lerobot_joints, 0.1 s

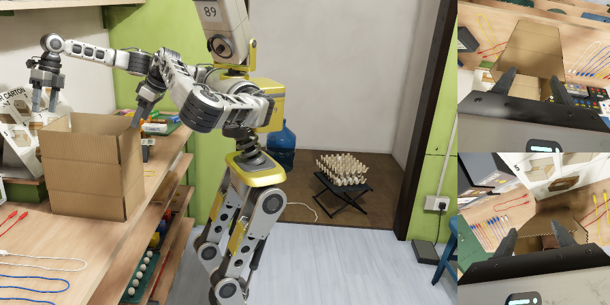R joints 105 0 -77 18 87 -90 51, 657 -99 329, 26 17 -95, -50 -82 -28, 70. L joints 105 42 -74 127 91 -88 -123, 377 77 319, 40 -24 -88, 51 86 0, 70. Torso joints 430. Base. Camera 510 1222 675, -32 -87 -38, -94 34 1
{"right_j1.pos": 104.5, "right_j2.pos": 0.0, "right_j3.pos": -77.5, "right_j4.pos": 18.1, "right_j5.pos": 87.0, "right_j6.pos": -90.5, "right_j7.pos": 51.4, "right_grip.pos": 64, "left_j1.pos": 104.6, "left_j2.pos": 41.7, "left_j3.pos": -73.6, "left_j4.pos": 127.4, "left_j5.pos": 91.2, "left_j6.pos": -88.3, "left_j7.pos": -123.1, "left_grip.pos": 64, "t1.pos": 429.8, "forward.pos": 0.0, "left.pos": 0.0, "turn_left.pos": 0.0}

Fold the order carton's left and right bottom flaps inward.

{"right_j1.pos": 105.0, "right_j2.pos": -2.4, "right_j3.pos": -77.5, "right_j4.pos": 13.2, "right_j5.pos": 86.7, "right_j6.pos": -90.0, "right_j7.pos": 48.9, "right_grip.pos": 64, "left_j1.pos": 104.7, "left_j2.pos": 41.6, "left_j3.pos": -73.4, "left_j4.pos": 127.8, "left_j5.pos": 91.4, "left_j6.pos": -88.3, "left_j7.pos": -122.6, "left_grip.pos": 64, "t1.pos": 429.8, "forward.pos": 0.0, "left.pos": 0.0, "turn_left.pos": 0.0}
